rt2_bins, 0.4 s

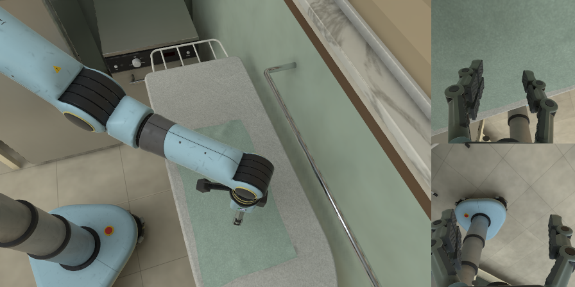R 517 -241 1055, 1 0 -100, 0 -100 0, 104. L 597 313 959, 0 1 -100, 27 -96 -1, 52. Camera 611 101 1660, -19 44 -88, 89 46 4

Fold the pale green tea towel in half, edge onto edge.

0 128 128 128 128 128 128 0 110 148 102 127 128 209 127
